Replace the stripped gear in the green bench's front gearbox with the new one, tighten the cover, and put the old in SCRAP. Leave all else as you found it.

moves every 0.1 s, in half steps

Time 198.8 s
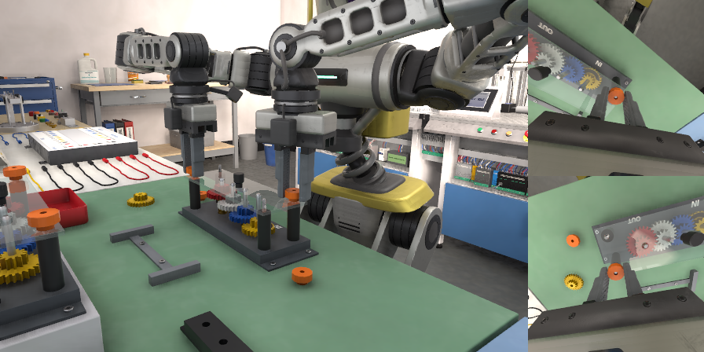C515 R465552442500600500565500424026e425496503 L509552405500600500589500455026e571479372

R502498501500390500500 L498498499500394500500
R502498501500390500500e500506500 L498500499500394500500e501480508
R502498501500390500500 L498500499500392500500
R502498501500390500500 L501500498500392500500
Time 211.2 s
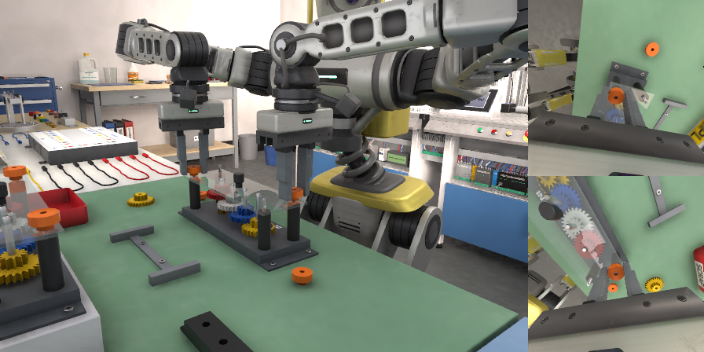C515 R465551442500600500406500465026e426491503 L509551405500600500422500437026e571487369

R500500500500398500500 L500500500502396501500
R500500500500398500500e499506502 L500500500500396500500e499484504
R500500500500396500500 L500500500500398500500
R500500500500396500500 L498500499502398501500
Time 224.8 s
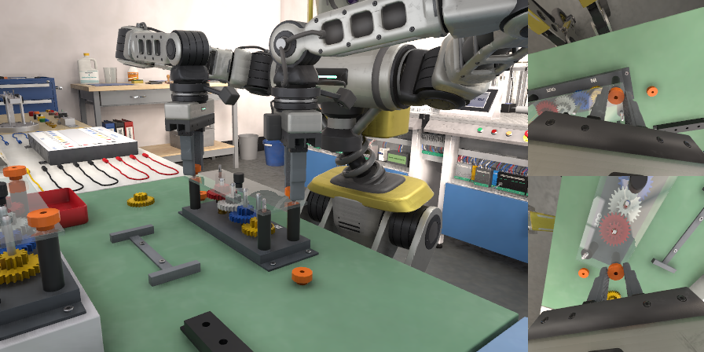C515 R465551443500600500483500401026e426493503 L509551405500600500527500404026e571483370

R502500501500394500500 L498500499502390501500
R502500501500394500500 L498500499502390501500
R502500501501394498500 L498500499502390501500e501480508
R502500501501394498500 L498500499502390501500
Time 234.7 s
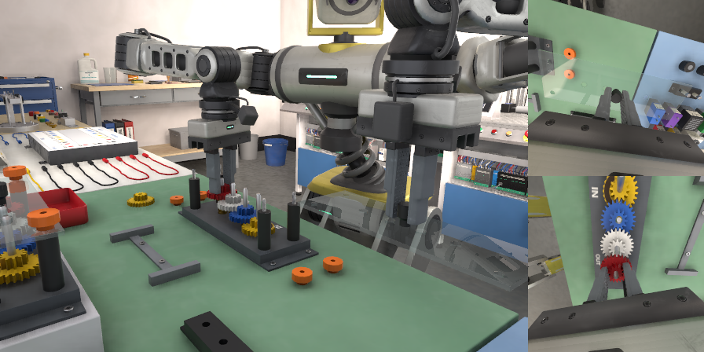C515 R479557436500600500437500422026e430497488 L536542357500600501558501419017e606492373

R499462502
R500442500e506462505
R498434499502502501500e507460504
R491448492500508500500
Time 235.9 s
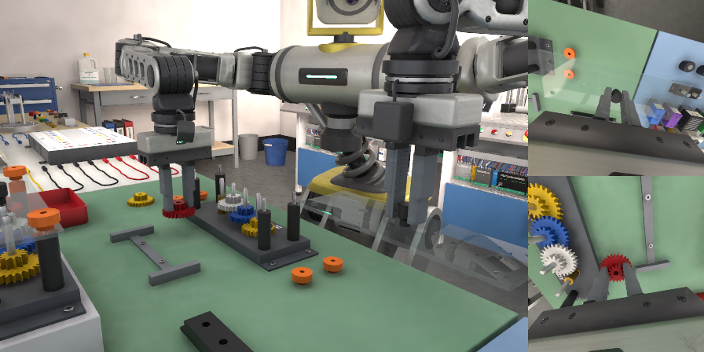C515 R461563422500600500419500442026e430500487 L536542357500600501558501419017e606492373

R497554497
R500536500500500500500
R500522500
R500510500
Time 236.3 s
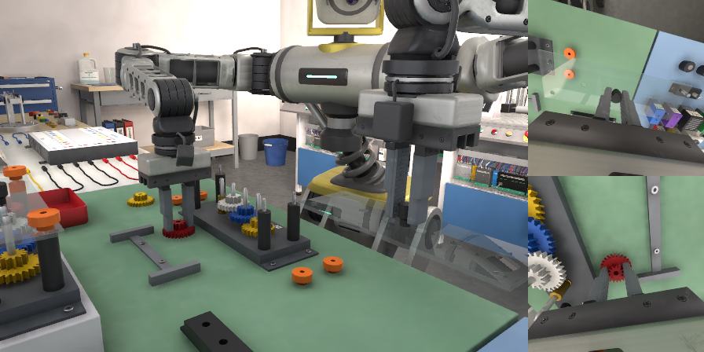C515 R461570422500600500419500442026e430505486 L536542357500600501558501419017e606492373

hold
hold
R502502501500500500514
R502502501500500500512
hold
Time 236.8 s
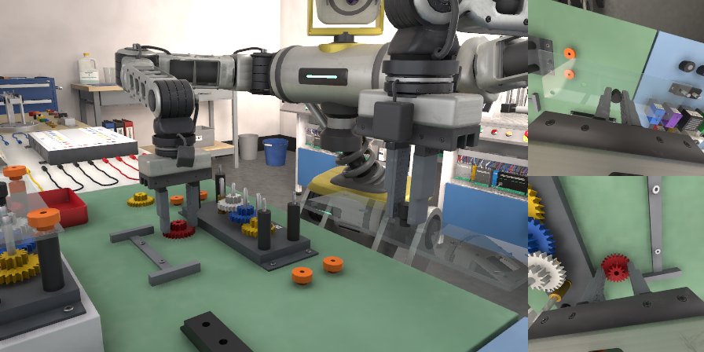C515 R461571422500600500419500442040e430505486 L536542357500600501558501419017e606492373

hold
hold
hold
R498480499e500480503
R500458500e502472501
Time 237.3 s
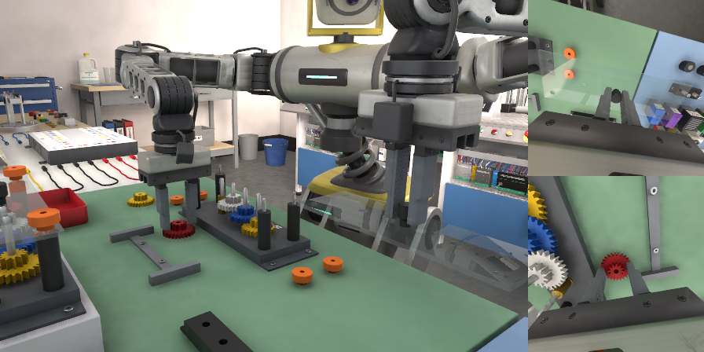C515 R461568422500600500419500442038e430503486 L536542357500600501558501419017e606492373

R509432502500496500500
R520416504500490500500
R542416509500484500500
R564428514500482500500
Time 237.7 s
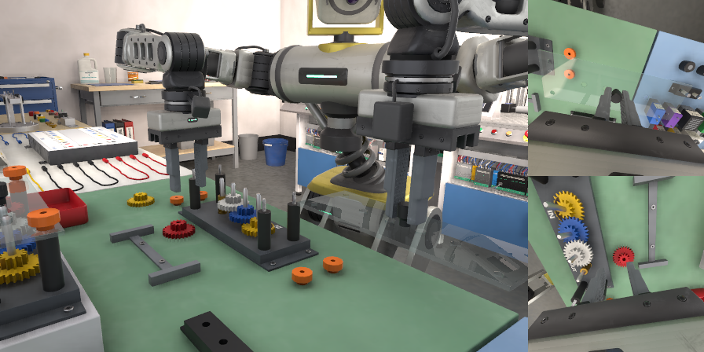C515 R468551424500600500424500435038e431495486 L536542357500600501558501419017e606492373

R580452520500480500500
R584478521500478500500
R565514516501480498500
R540544508501486498500
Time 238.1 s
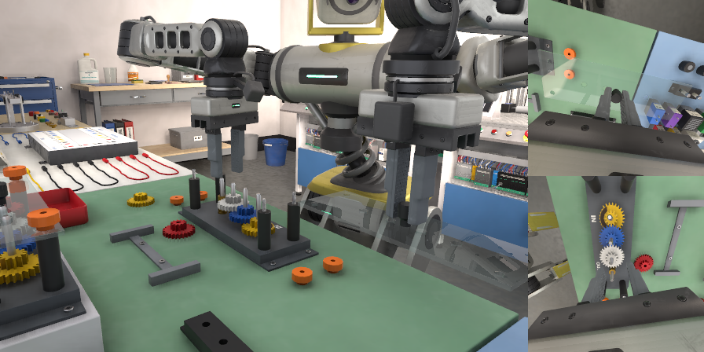C515 R483549427500600500434500425038e434492481 L536542357500600501558501419017e606492373

R517558504501492498500
R506556502
R500540500e500512497
R500524500e503502497
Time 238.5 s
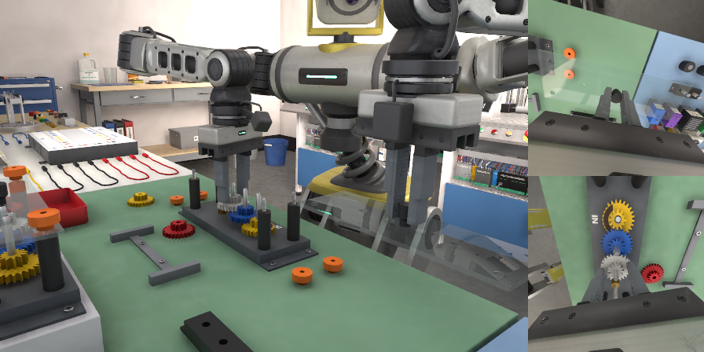C515 R484559428500600500436501423038e434497479 L536542357500600501558501419017e606492373

R500510500e501502498
Re501502498
hold
hold
R500500500500500500462
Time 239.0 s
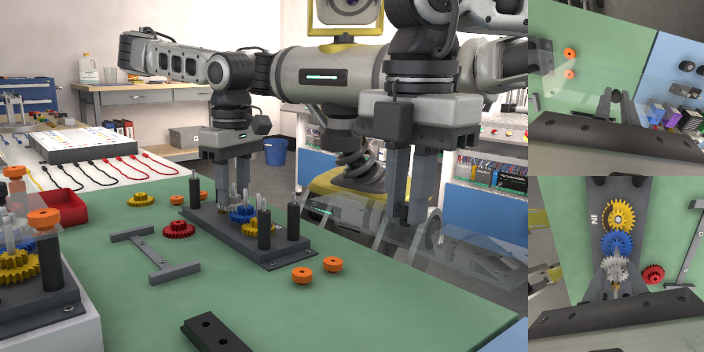C515 R485560428500600500436501423038e434497479 L536542357500600501558501419017e606492373

hold
hold
hold
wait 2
R500480500
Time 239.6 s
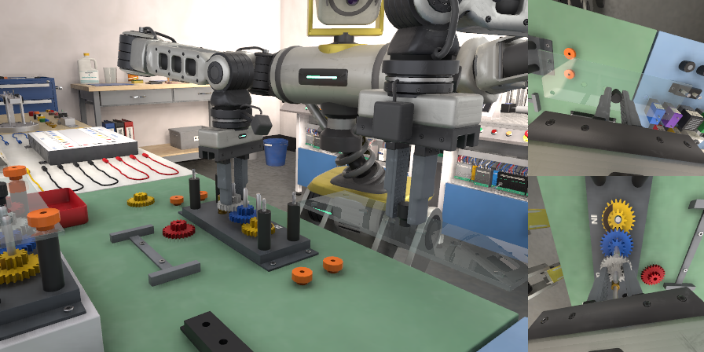C515 R485560428500600501436501423026e434497479 L536542357500600501558501419017e606492373

R500458500
R498432499
R497418500
R494430495500506500500
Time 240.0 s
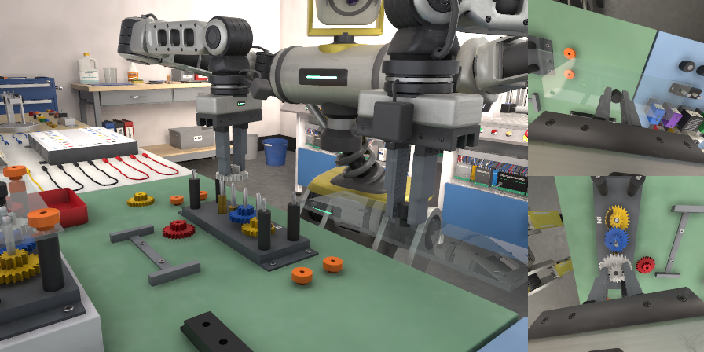C515 R484545427500600500436500423026e435491480 L536542357500600501558501419017e606492373

R489458485500510500500
R473494461500516500500
R458524441500520500500
R453552434500520500500 L500500500
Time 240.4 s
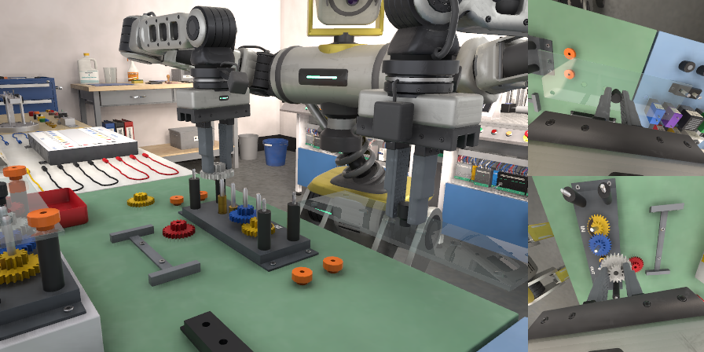C515 R477545418501600500427501432026e436490479 L536542357500600501558501419017e606492373

R456568437499518502500
R465580452499518502500
R476584469499516502500
R489576485
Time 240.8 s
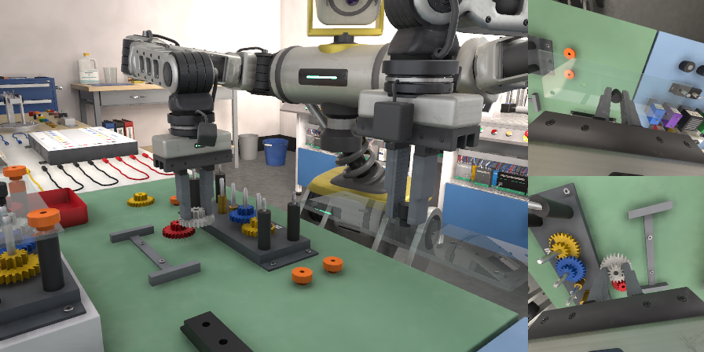C515 R471562409500600501419501442026e438499473 L536542357500600501558501419017e606492373

R497562495
R501542498
R502524501
R500510500
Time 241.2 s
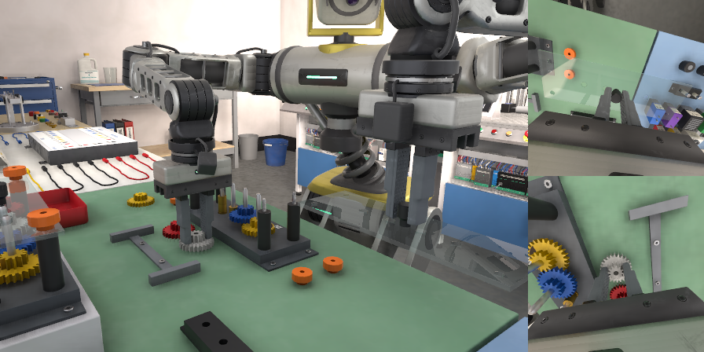C515 R471570409500600500419500442026e438504472 L536542357500600501558501419017e606492373

hold
hold
hold
R500500500500502500514
R500500500500502500512
